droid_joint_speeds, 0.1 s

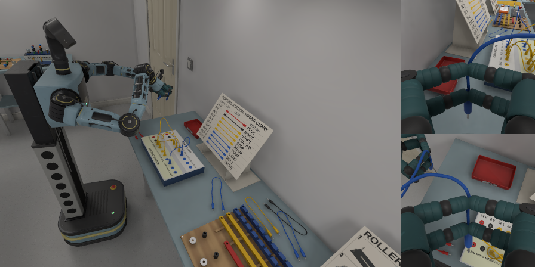R joints 71 17 -50 103 52 -93 121, 542 21 310, 53 36 -77, 57 -82 1, 0, tips 19 -5 109, 19 6 110, -19 6 109, -19 -7 108. L joints 61 61 -68 91 144 -33 17, 602 161 230, 48 -84 -26, -86 -50 0, 0, tips 19 5 109, 19 -6 109, -19 -7 108, -19 6 108. Torso joints 692. Base. Camera 356 -1142 862, 30 76 -58, 95 -30 9

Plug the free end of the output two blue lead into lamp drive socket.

[-0.01, 0.01, 0.01, 0.00, 0.01, 0.01, -0.01, 1.00, 0.000, 0.000, 0.000, 0.000, 0.000, 0.000, 0.000, 0.000, 0.000, 0.000, 0.000, 0.000, 0.01, -0.02, -0.01, -0.01, -0.02, 0.00, 0.02, 1.00, 0.000, 0.000, 0.000, 0.000, 0.000, 0.000, 0.000, 0.000, 0.000, 0.000, 0.000, 0.000, 0.000, -0.042, -0.180, 0.20]
